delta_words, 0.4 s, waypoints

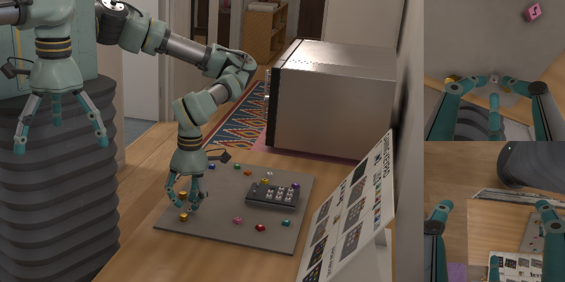R -263 371 893, 0 100 0, 65 0 76, 142, tips 0 -82 147, 71 41 147, -71 41 147. L -35 645 1154, 0 100 0, 67 0 -75, 29, tips 0 22 146, 19 -11 147, -19 -11 147. Base. Camera 690, 1 38 92, 100 -4 0

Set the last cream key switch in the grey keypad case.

R right 0 L right 3 down 18 away 1 ccw 3 close 1t500499500i499501499m500500500 B500500500
